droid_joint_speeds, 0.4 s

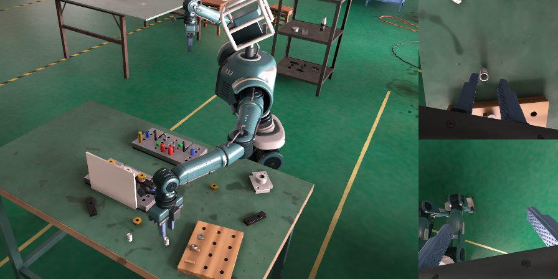R joints 41 101 -7 118 -64 115 -151, 269 -419 266, 0 0 -100, 0 -100 0, 110. L joints 89 77 -91 46 -88 88 -72, 388 696 61, 0 -1 -100, -66 -75 1, 30. Torso joints 326. Base. Camera 375 1558 1003, -10 -82 -56, -99 9 5

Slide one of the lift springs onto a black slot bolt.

[-0.01, 0.00, 0.01, 0.00, 0.00, 0.00, 0.00, 0.00, -0.05, -0.03, -0.01, -0.09, 0.04, -0.05, -0.06, 0.73, 0.000, 0.000, 0.000, 0.000]
